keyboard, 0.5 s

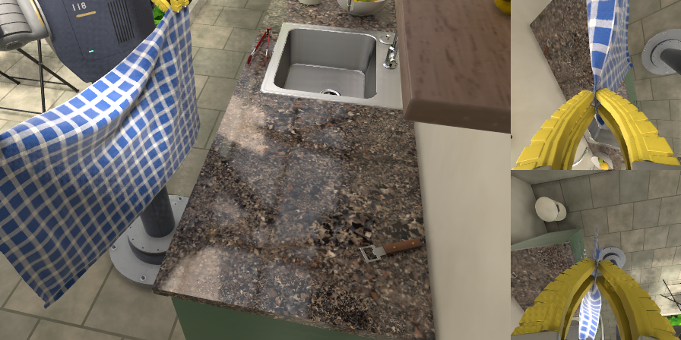R -420 415 407, -1 100 1, -90 -1 44, 1. L -181 413 896, 38 91 -19, -82 42 39, 1. Camera 837, 0 73 68, 100 0 0

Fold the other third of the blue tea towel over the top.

R> d12 f11 w8 L> d12 f11 w9 i1 j2 x1
